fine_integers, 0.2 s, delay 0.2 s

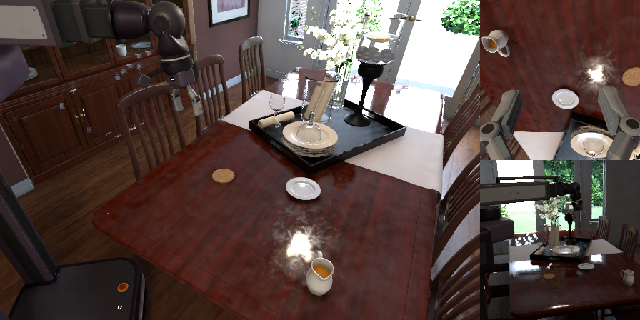R 603 -173 509, 13 -12 -98, -59 79 -17, 61. Camera 609 -816 819, 15 80 -58, 98 -18 1
60267,-17280,50893,-9634,28937,-2412,6122

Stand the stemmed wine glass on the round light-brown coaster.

67421,-7046,51426,-15117,25510,-3971,5825
